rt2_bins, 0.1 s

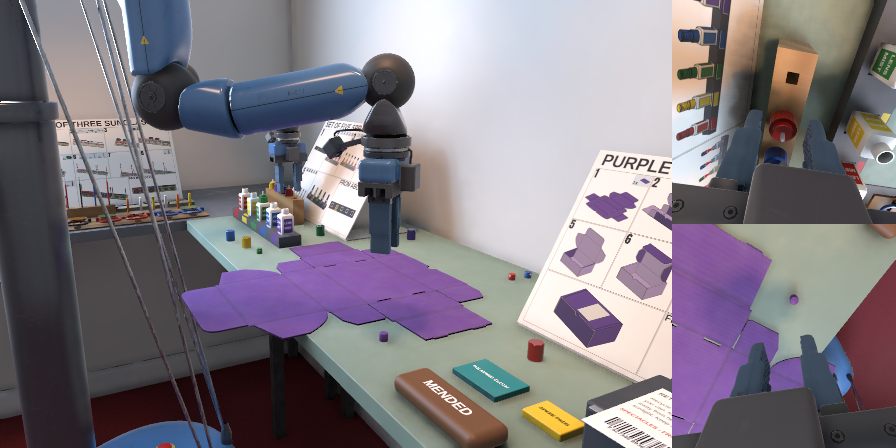R 337 -411 147, 0 0 -100, -77 -64 0, 30. L 500 341 94, 0 0 -100, -100 1 0, 39. Base. Camera -81 -1070 366, 44 86 -24, 89 -46 -1

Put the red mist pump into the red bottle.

0 128 128 128 128 128 128 174 128 128 126 128 128 128 150 128 128 128
